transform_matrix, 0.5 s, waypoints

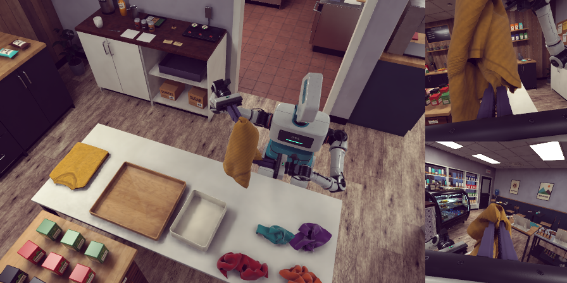R 491 -264 740, 74 67 -7, 67 -74 0, 9. L 498 -181 510, 6 -100 -2, -100 -6 1, 4. Base. Camera 1392 -44 1721, -59 -23 -77, -36 93 -1
right matrix: 0.057 0.669 0.741 0.491 0.046 -0.743 0.667 -0.264 0.997 -0.004 -0.073 0.740; gripper: 0.009
left matrix: 0.013 -0.998 0.060 0.498 -0.018 -0.060 -0.998 -0.181 1.000 0.012 -0.019 0.510; gripper: 0.004
base: 0.000 0.000 0.000

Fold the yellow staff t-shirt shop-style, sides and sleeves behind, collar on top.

right matrix: 0.094 0.635 0.767 0.487 0.066 -0.773 0.631 -0.281 0.993 -0.009 -0.115 0.717; gripper: 0.005
left matrix: 0.022 -0.986 0.163 0.487 -0.079 -0.164 -0.983 -0.107 0.997 0.008 -0.081 0.566; gripper: 0.000
